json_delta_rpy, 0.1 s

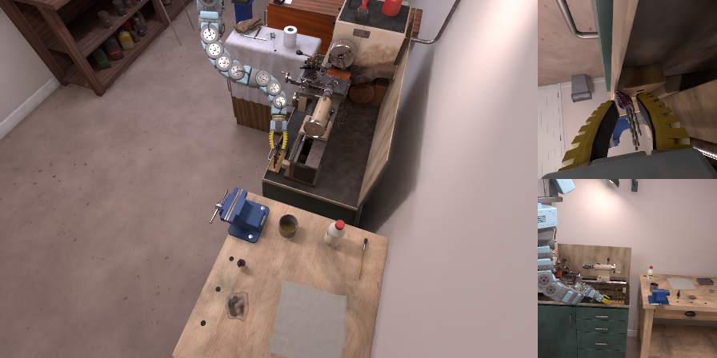R 681 -21 -18, 68 -48 -55, 58 82 0, 31. Base. Camera 1372 -533 1117, -43 29 -86, 55 83 0

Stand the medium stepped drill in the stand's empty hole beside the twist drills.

{"arm": {"grip": 0.23}}
